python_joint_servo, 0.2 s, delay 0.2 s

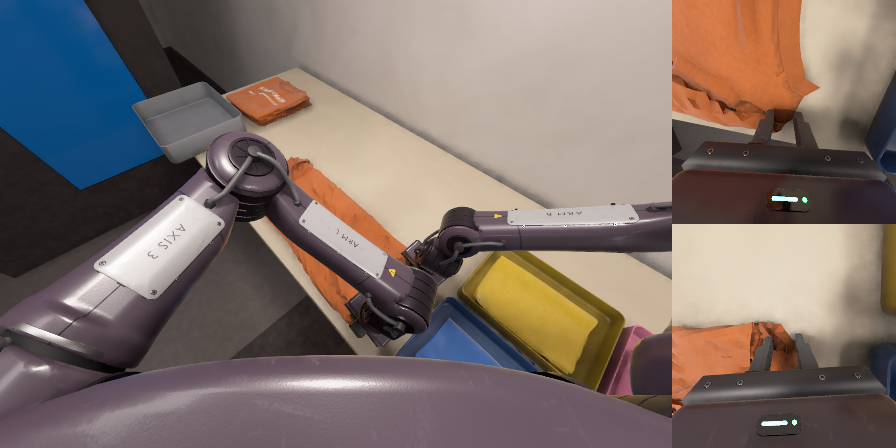R joints 90 52 -125 119 -52 -36 21, 416 -229 19, 33 -8 -94, -75 -63 -21, 31. L joints 87 -18 -119 101 -75 -13 160, 271 -61 19, 17 14 -97, -75 -62 -22, 28. Torso joints 751. Base. Head 0 55. Camera 125 -3 651, 57 0 -82, 0 -100 0
right.servo_j([1.564, 0.905, -2.188, 2.073, -0.910, -0.630, 0.371])
right.gripper.move(0.031)
left.servo_j([1.526, -0.310, -2.082, 1.764, -1.302, -0.220, 2.785])
left.gripper.move(0.028)
torso.move(0.751)
base.move(0.000, 0.000, 0.000)
head.move(0.000, 0.961)

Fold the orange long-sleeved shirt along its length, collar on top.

right.servo_j([1.555, 0.899, -2.188, 2.056, -0.882, -0.627, 0.353])
right.gripper.move(0.020)
left.servo_j([1.526, -0.304, -2.086, 1.762, -1.298, -0.220, 2.776])
left.gripper.move(0.019)
